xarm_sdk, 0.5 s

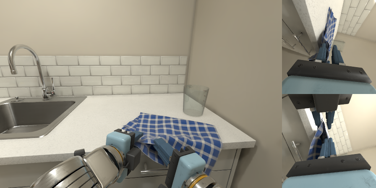R 58 381 962, -34 94 3, 15 2 99, 2. L -5 407 962, 47 84 -28, 13 24 96, 22. Camera -22 95 1201, 9 95 -29, 100 -9 0
right.set_servo_cartesian([57.6, 380.7, 961.6, 88.1, -8.3, -159.6])
right.set_gripper_position(17)
left.set_servo_cartesian([-5.0, 406.9, 962.2, 106.1, 0.1, 151.1])
left.set_gripper_position(202)

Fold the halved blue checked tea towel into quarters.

right.set_servo_cartesian([63.6, 377.9, 963.8, 88.1, -8.2, -159.6])
right.set_gripper_position(0)
left.set_servo_cartesian([-1.8, 412.1, 961.6, 106.0, 0.0, 151.1])
